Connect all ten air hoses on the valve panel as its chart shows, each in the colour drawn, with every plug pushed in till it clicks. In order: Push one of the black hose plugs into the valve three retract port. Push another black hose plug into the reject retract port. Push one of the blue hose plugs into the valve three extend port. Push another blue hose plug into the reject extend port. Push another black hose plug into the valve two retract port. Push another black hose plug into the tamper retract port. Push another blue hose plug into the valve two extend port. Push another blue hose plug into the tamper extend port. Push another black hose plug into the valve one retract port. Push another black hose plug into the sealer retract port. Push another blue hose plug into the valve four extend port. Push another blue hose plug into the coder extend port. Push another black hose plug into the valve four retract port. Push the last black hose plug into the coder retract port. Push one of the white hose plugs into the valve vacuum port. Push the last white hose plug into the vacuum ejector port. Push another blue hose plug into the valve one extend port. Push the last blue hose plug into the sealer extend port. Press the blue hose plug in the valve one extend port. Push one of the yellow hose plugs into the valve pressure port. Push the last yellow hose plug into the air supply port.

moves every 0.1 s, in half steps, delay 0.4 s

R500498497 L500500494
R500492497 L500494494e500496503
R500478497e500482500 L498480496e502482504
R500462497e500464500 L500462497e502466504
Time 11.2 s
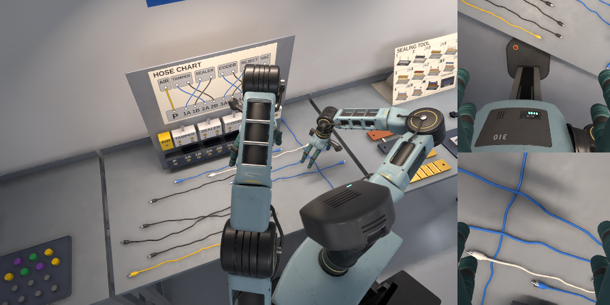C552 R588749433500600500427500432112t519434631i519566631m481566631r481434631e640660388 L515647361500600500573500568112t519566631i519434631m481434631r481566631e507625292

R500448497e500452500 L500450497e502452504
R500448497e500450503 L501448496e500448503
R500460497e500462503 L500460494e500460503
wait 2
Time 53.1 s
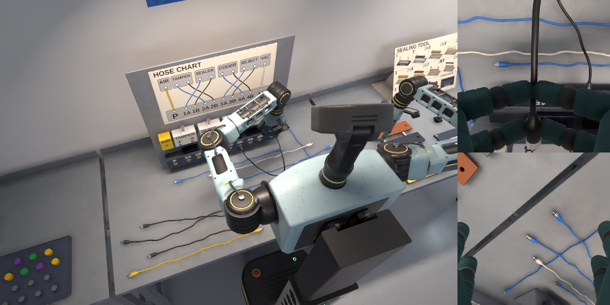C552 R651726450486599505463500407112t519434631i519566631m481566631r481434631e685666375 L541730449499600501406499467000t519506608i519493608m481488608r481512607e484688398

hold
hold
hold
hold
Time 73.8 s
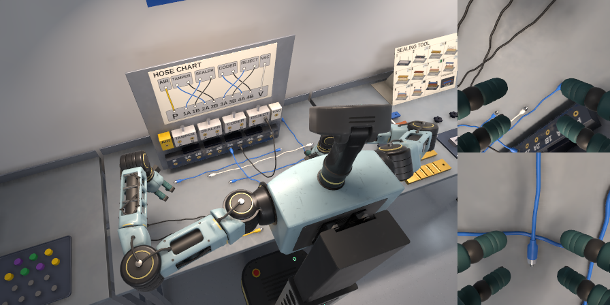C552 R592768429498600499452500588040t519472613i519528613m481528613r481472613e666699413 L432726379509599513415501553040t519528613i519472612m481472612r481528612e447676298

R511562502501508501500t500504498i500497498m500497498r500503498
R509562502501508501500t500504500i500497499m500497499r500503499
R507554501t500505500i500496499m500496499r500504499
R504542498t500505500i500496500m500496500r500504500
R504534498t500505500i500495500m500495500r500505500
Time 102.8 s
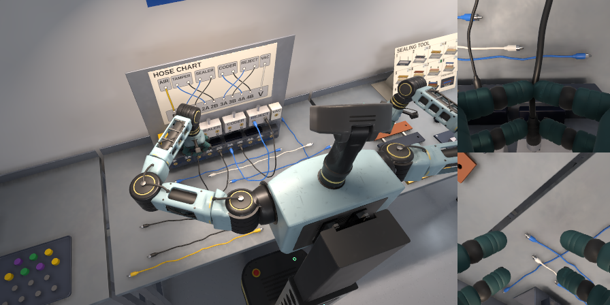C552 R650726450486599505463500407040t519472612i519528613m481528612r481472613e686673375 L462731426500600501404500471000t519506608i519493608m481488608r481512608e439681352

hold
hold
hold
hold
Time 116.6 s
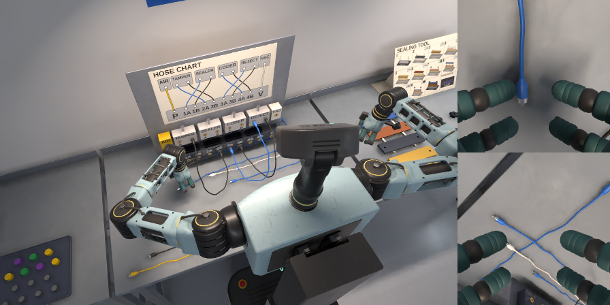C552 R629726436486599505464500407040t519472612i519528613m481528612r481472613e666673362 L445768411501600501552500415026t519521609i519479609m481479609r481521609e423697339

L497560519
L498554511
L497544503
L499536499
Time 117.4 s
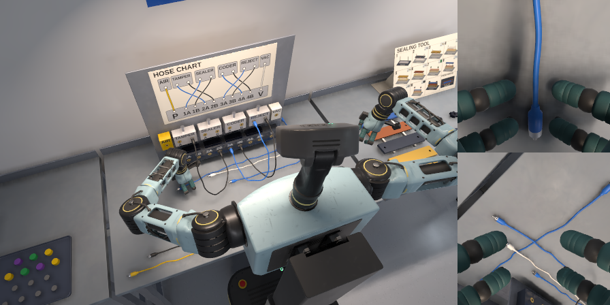C552 R629726436486599505464500407040t519472612i519528613m481528612r481472613e666673362 L444781416502600500552499414026t519521609i519479609m481479609r481521609e427702344

Lt500495500i500505500m500504501r500496501
hold
Lt500495500m500504501r500496501
Lt500495501i500505501m500504501r500496501
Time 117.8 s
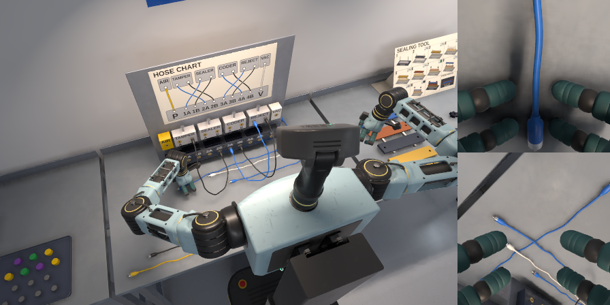C552 R629726436486599505464500407040t519472612i519528613m481528612r481472613e666673362 L444783415501600501552500414026t519521609i519479609m481480608r481521608e427703344

Lt500495501m500504501r500496501
Lt500495500i500505500m500504501r500496501
Lt500495500i500505500m500504501r500496501
Lt500495500i500505500m500499501r500501501
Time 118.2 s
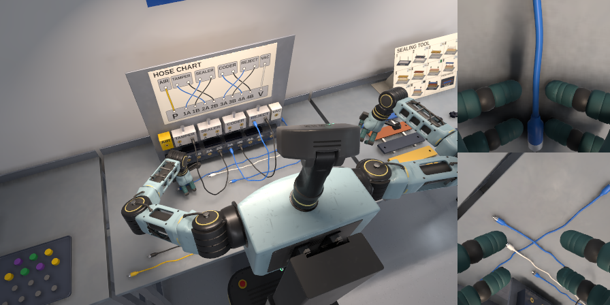C552 R629726436486599505464500407040t519472612i519528613m481528612r481472613e666673362 L444783416501600501552500414017t519516609i519483609m481483608r481517608e427704345

Lt500495500i500505500
Lt500495500i500505500
Lt500498500i500503500
Lt500497497i500505496m500505497r500495497
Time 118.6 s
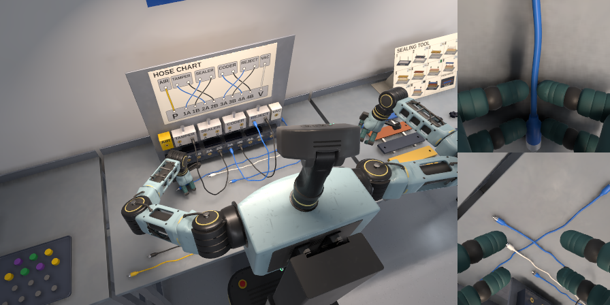C552 R629726436486599505464500407040t519472612i519528613m481528612r481472613e666673362 L444783416501600501552500414003t519509609i519489609m481487609r481513609e427704345

L497506497t500494494i500510492m500511493r500489493
Lt500491492i500514489m500514490r500486490
Li500513490
Lt500492494m500512492r500488492
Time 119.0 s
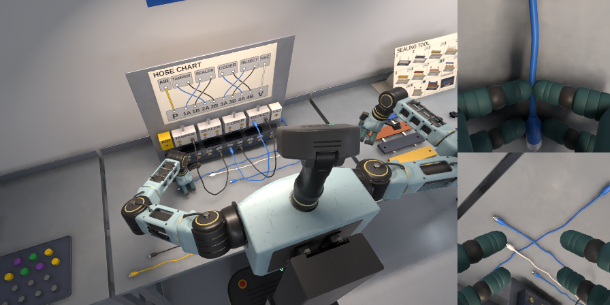C552 R629726436486599505464500407040t519472612i519528613m481528612r481472613e666673362 L445783416501600501552500414000t519507610i519491610m481486609r481514609e427703344

hold
hold
hold
hold
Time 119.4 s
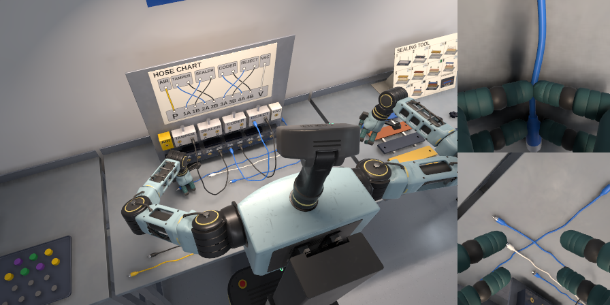C552 R629726436486599505464500407040t519472612i519528613m481528612r481472613e666673362 L444784416501600501552500414000t519506608i519492608m481488607r481512607e427704344

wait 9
L500482497
L500460494
L505430480e478466480
L508410459
L498394428503502497500
L475384405505506494500
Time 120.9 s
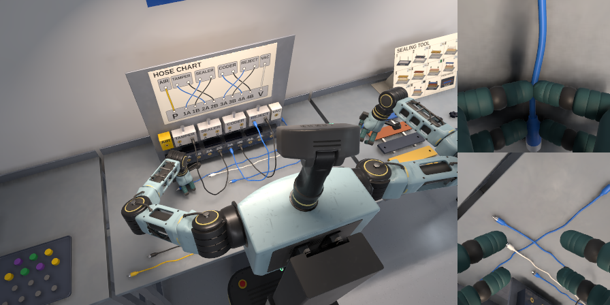C552 R629726436486599505464500407040t519472612i519528613m481528612r481472613e666673362 L444783415501600501552500414000t519506608i519492608m481488608r481511607e427704344

L437374397509510490500
L402366403514512488500
L378360411516514485500
L367356418518514484500
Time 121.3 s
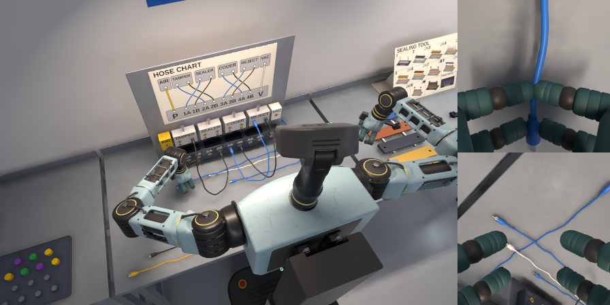C552 R629726436486599505464500407040t519472612i519528613m481528612r481472613e666673362 L445771411501600502551501414000t519506608i519493608m481488608r481511607e423697338

L363352422518514484500
L361350424518514484500
L360350422518514484500
L363352422519514482500
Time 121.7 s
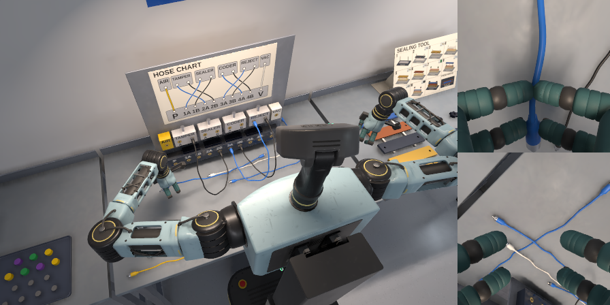C552 R629726436486599505464500407040t519472612i519528613m481528612r481472613e666673362 L433751396507599509547505412000t519506608i519493608m481488608r481511607e417685316

L367358423519516482500
L379366428521518486500
L406386440528524493500
L441410452538528499500
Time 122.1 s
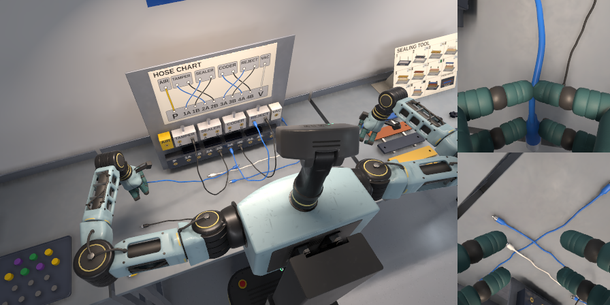C552 R629726436486599505464500407040t519472612i519528613m481528612r481472613e666673362 L414730386515597517541509409000t519506608i519493608m481488608r481511607e419675300

L484442470548536506500e515492457
L521470486557540511500e526492435
L548502503560542511500e532496429
L569526516559546510500e532498435
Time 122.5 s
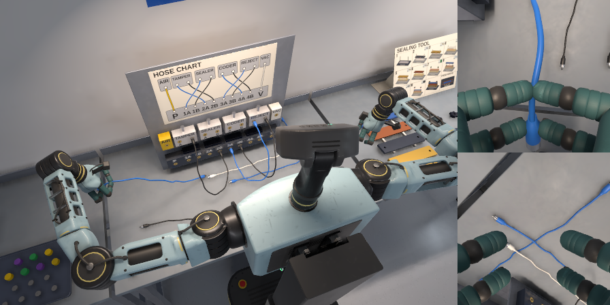C552 R629726436486599505464500407040t519472612i519528613m481528612r481472613e666673362 L392706373527592527533518407000t519506608i519493608m481488608r481511607e420673297

L587554532557548506500e526504451
L599578546553552504500e517512467
L606596555544550502500
L609606561538550502500
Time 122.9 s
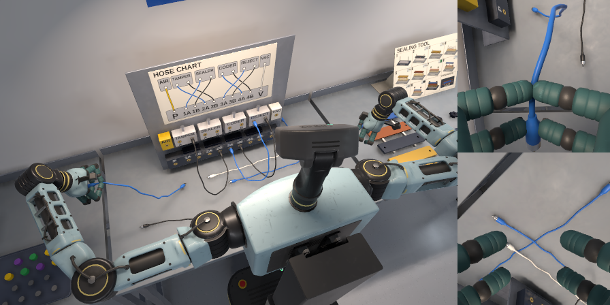C552 R629726436486599505464500407040t519472612i519528613m481528612r481472613e666673362 L391699370530585544515541410000t519506608i519493608m481487608r481511607e424672289

L608612562533548500500
L610614564530548500500
L610614564528548499500
L610616564530548497500
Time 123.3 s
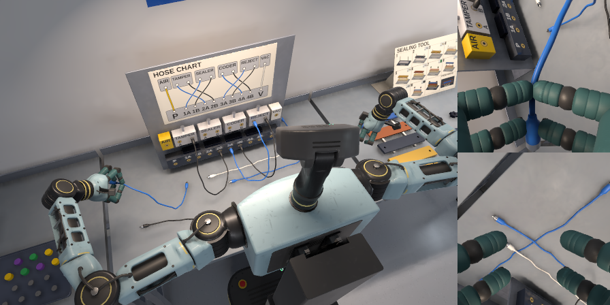C552 R629726436486599505464500407040t519472612i519528613m481528612r481472613e666673362 L406709378542569559488568428000t519506608i519493608m481487609r481511607e427673283

L610616564529548494500
L608616565528548493500
L608616565526548492500
L610616567526548492500e492572646
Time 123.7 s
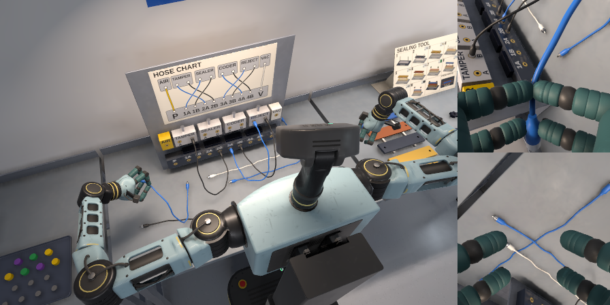C552 R629726436486599505464500407040t519472612i519528613m481528612r481472613e666672362 L424727388557559556471579446000t519506608i519493608m481487609r481511607e423676290

L613610572525546490500e510590644
L616598580521540489500e530606634
L621574593515528492500e543606617
L622550604508516494500e555600598
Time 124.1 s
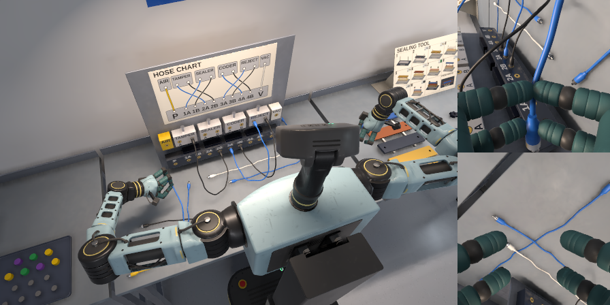C552 R629726436486599505464500407040t519472612i519528613m481528612r481472613e666672362 L441745399574548547463587469000t519506608i519493608m481487609r481511607e418681308

L619530607e558588582
L610518602e560576573
L592510583e554560557
L571506561e543544542
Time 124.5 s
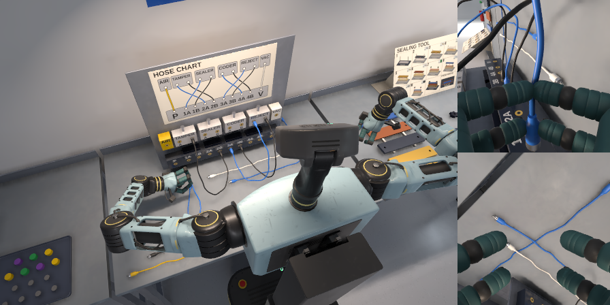C552 R629726436486599505464500407040t519472612i519528613m481528612r481472613e666673362 L456759409585540535462592487000t519506608i519493608m481487609r481511607e420696330

L544502535e528526523
hold
hold
hold
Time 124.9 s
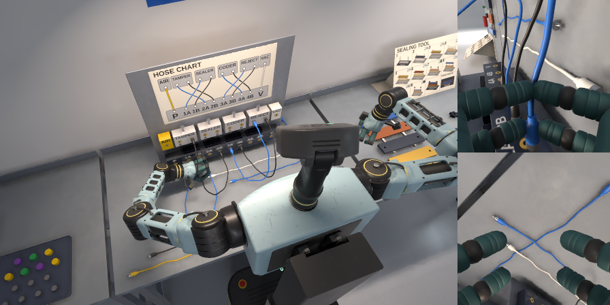C552 R629726436486599505464500407040t519472612i519528613m481528612r481472613e666673362 L475764428588537531464593492000t519506608i519493608m481487609r481511607e429709343

hold
hold
hold
hold
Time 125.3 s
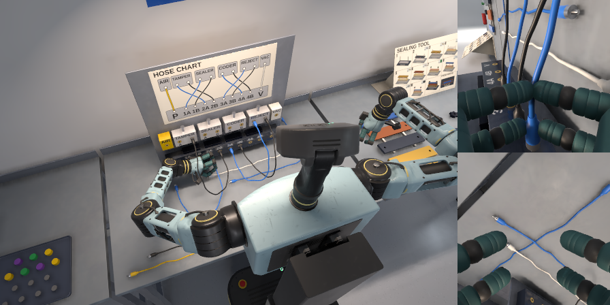C552 R629726436486599505464500407040t519472612i519528613m481528612r481472613e666673362 L481765432587537531463593491000t519506608i519493608m481487609r481511607e433712345

hold
L496498504
L495498512
L491498519e516510518
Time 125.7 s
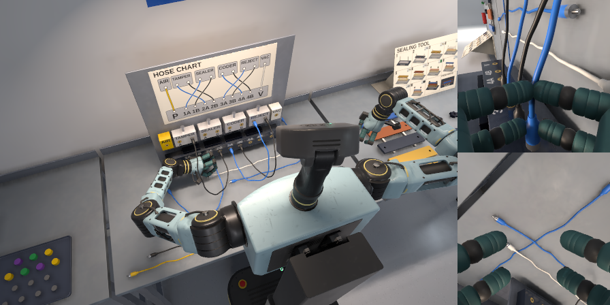C552 R629726436486599505464500407040t519472612i519528613m481528612r481472613e666673362 L481765432587537532463593491000t519506608i519493608m481487609r481511607e433712345

L491500522e518512519
L493500520e519510520
L491500519
L491498519
L491498522
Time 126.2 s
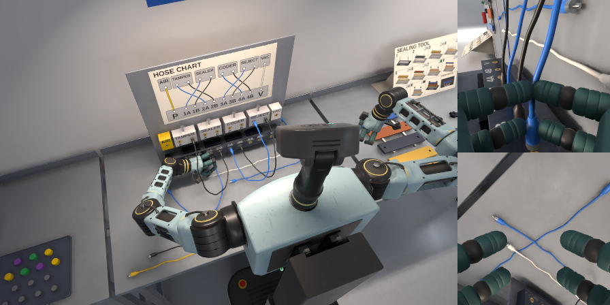C552 R629726436486599505464500407040t519472612i519528613m481528612r481472613e666673362 L480764434587537532463593491000t519506608i519493608m481487609r481511607e434712347

L491498522
L491500522
hold
hold
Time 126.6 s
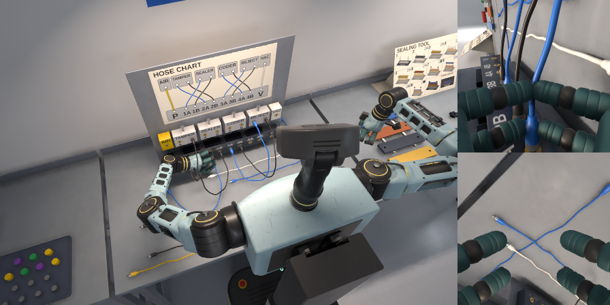C552 R629726436486599505464500407040t519472612i519528613m481528612r481472613e666673362 L479765437587537531463593491000t519506608i519493608m481487609r481511607e436714350

L497500506
L500500500
hold
L500500500
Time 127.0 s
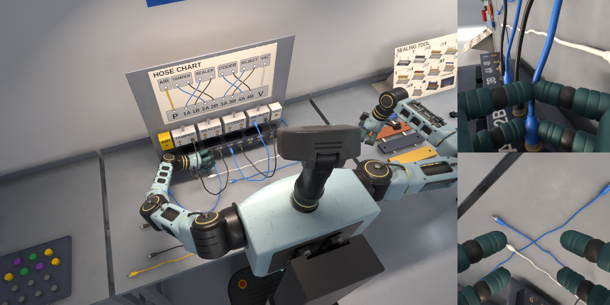C552 R629726436486599506464500407040t519472612i519528613m481528612r481472613e666673362 L479765438587537532464593491000t519506608i519493608m481487609r481511607e438714352

hold
hold
hold
Lt500494495i500509493m500512492r500491494
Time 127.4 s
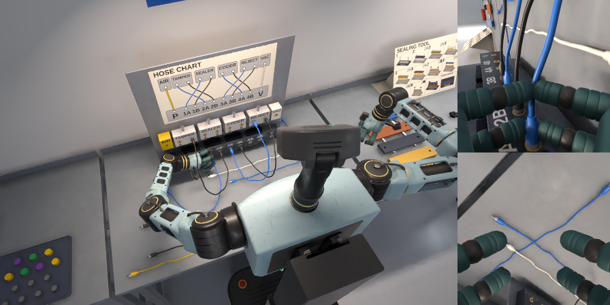C552 R629726436486599505464500407040t519472612i519528613m481528612r481472613e666673362 L479765438587537532463593491000t519506608i519493608m481487609r481511607e437714351

Lt500502498i500501497m500504496r500498498
Lt500511500i500491500m500496499r500506501
Lt500513501i500487501m500493500r500509502
Lt500512501i500487502m500493501r500509502
Lt500505501i500492501
Li500497500r500502500
hold
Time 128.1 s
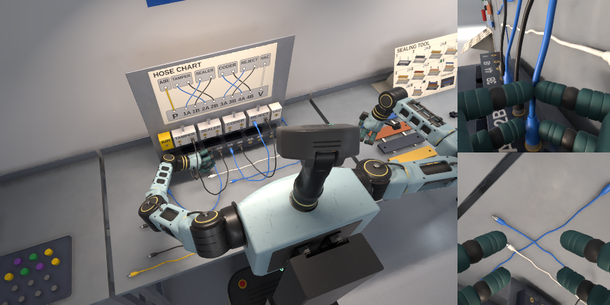C552 R629726436486599505464500407040t519472612i519528613m481528612r481472613e666673362 L479765438587537532463593491002t519510608i519491607m481486608r481512607e437714351

Lm500501500
Lm500501500
hold
hold
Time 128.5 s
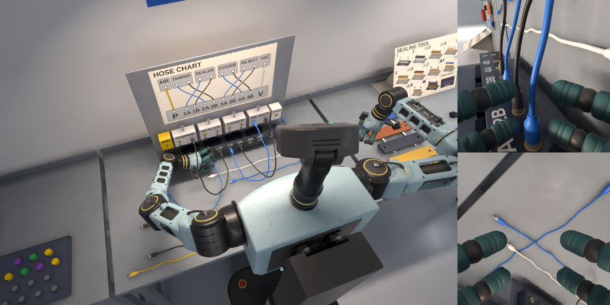C552 R629726436486599505464500407040t519472612i519528613m481528612r481472613e666673362 L479765439587538532463593491025t519520609i519480609m481480609r481520609e437714351

hold
L485492489t500508503i500492504m500491504r500508504
L469486478
L447478457
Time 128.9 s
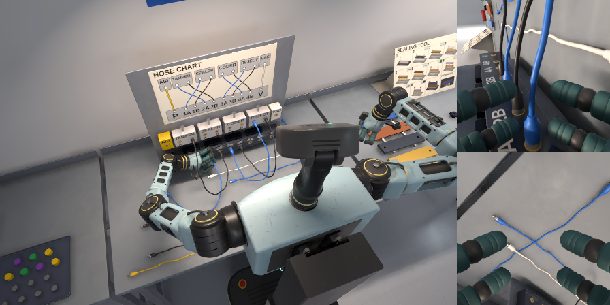C552 R629726436486599505464500407040t519472612i519528613m481528612r481472613e666673362 L479765439587537532463593491024t519520609i519480609m481480609r481520609e437714351

L429474436
L413474411499498507500m500499500e438464417
L402480393494494516500e432448399
L400490393483488536500
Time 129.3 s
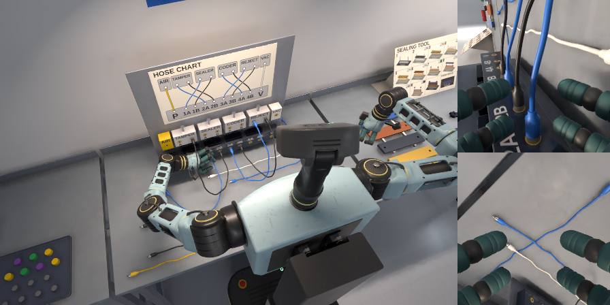C552 R629726436486599505464500407040t519472612i519528613m481528612r481472613e666673362 L476764437587538532463593491037t519527612i519474612m481474612r481526612e436713350

L400500405475482555500
L408508423467478567500
L415514439461476573500
L421516450457476574500
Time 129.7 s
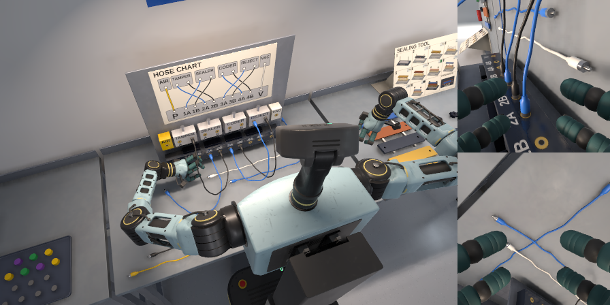C552 R629726436486599505464500407040t519472612i519528613m481528612r481472613e666673362 L463760424584543533459590489040t519528612i519472613m481472613r481528612e427708338

L424518459454476575500
L424520461453476576500
L426520466451476575500
L430518470454478566500
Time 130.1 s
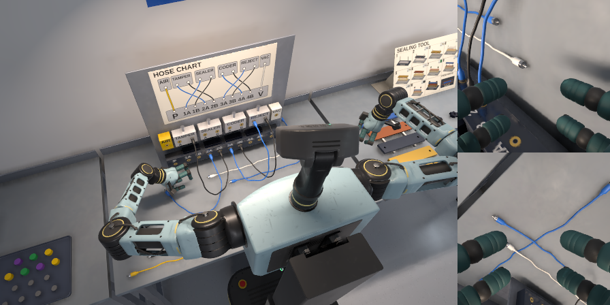C552 R629726436486599505464500407040t519472612i519528613m481528612r481472613e666673362 L448763411560574531433567467040t519528612i519472613m481472613r481528613e419696324

L441514476459480557500
L461510484471486538500
L478504491
hold
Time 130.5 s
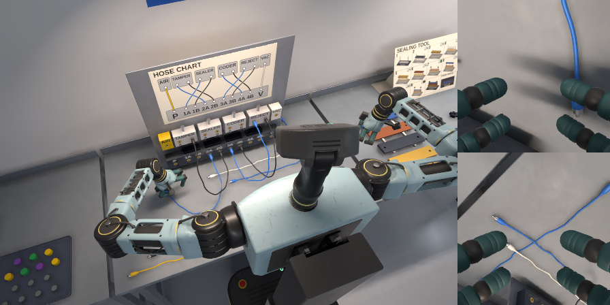C552 R629726436486599505464500407040t519472612i519528613m481528612r481472613e666673362 L436767405522597513420526446040t519528612i519472613m481472613r481528613e418691323

hold
hold
hold
hold
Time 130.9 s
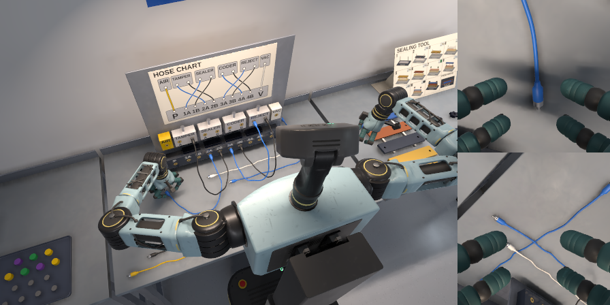C552 R629726436486599505464500407040t519472612i519528613m481528612r481472613e666673362 L429768402503600499422502438040t519528612i519472613m481472613r481528613e419692329

L501500499
hold
L501500499
L501500499
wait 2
L500520497500498500500t500497497i500507496m500507496r500493496
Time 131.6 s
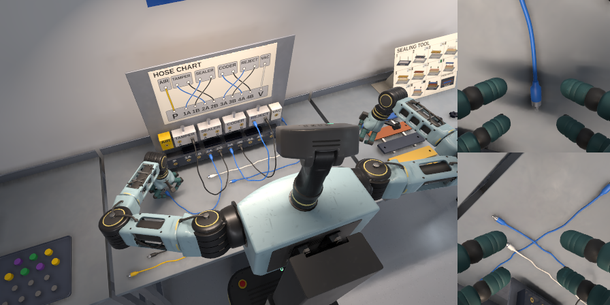C552 R629726436486599505464500407040t519472612i519528613m481528612r481472613e666673362 L429768402501600498422500438040t519528612i519472613m481472613r481528613e419692330

L500542497501494501500e503508508
L498564496501492501500i500502498m500502498r500498498
L500570497t500496499i500503499m500503499r500497499
L509558502500500500500t500499500i500502499m500502499r500498499
L520538510500510500500t500496498i500508496m500508496r500492496
L529518518500516500500t500498499i500503499m500503499r500497499
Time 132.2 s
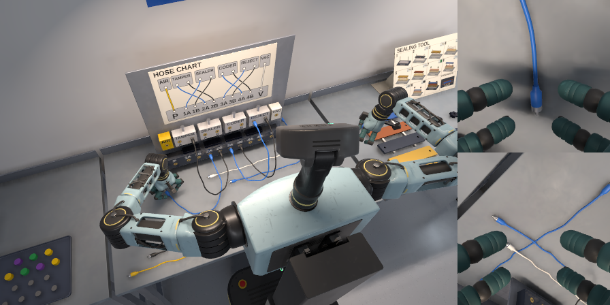C552 R629726436486599505464500407040t519472612i519528613m481528612r481472613e666673362 L429771402501600498422500437033t519526610i519476610m481476610r481524610e419693330

L532508521501520501500t500494497i500507497m500507497r500494497
L519512512t500499501i500497502m500497502r500503502
L506520503500510500500
L496518496r500505503
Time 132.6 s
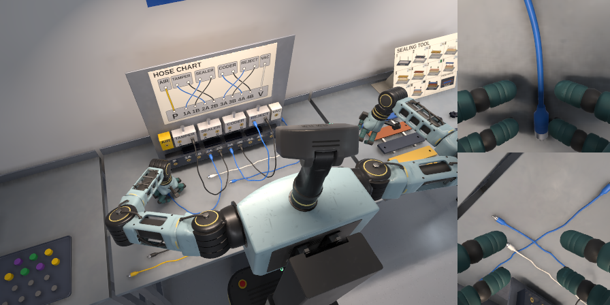C552 R629726436486599505464500407040t519472612i519528613m481528612r481472613e666673362 L430781403501600498422500437025t519522608i519481608m481481608r481519608e421696333

Lr500504503
Lt500501500r500502501
hold
Lm500498501r500503501
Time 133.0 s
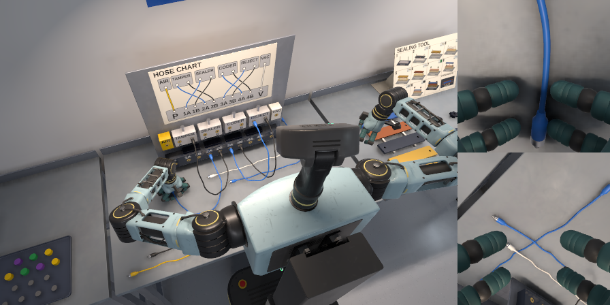C552 R629726436486599505464500407040t519472612i519528613m481528612r481472613e666673362 L433783405501600498418499443024t519520609i519480609m481480609r481520608e422698336

Lr500503502
Lt500495500i500505500m500504501r500496501
hold
Lt500495500
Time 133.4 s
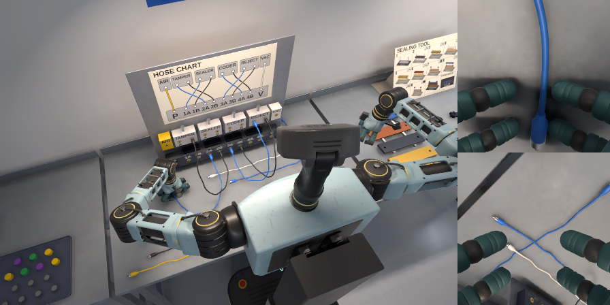C552 R629726436486599505464500407040t519472612i519528613m481528612r481472613e666673362 L433783405501600498417500444025t519521609i519479609m481480608r481520608e422698336

L498506496t500495500i500505500m500504501r500496501
Lt500495501i500504501m500504501r500496501
Lt500495501i500504501m500504501r500496501
Lt500495500i500504500m500504501r500498501
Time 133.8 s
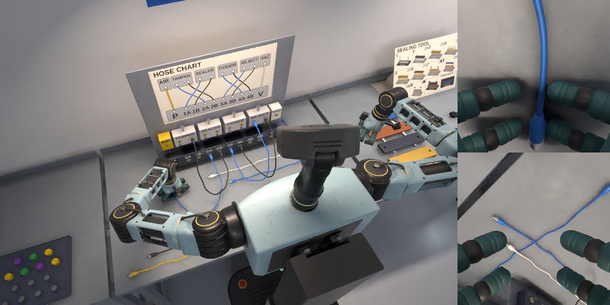C552 R629726436486599505464500407040t519472612i519528613m481528612r481472613e666673362 L433783405501600499417500444017t519517609i519483609m481483608r481517608e422698336

Lt500495500i500505500m500499501r500501501
Lt500495500i500505500
Lt500495500i500505500
Lt500499500i500505500
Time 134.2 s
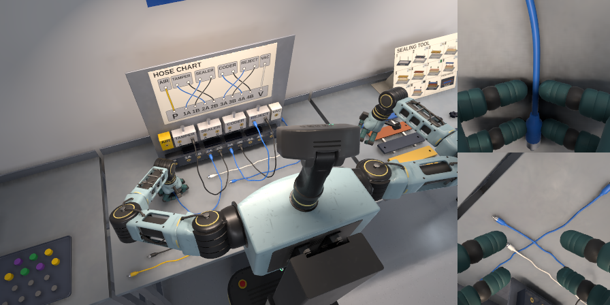C552 R629726436486599505464500407040t519472612i519528613m481528612r481472613e666673362 L433783405501600499417500444007t519511609i519488609m481487608r481514609e422698336

Lt500497498i500505497m500505498r500495498
Lt500494495i500510493m500510494r500490494
Lt500491492i500513489m500514490r500486490
Lm500512491r500488491
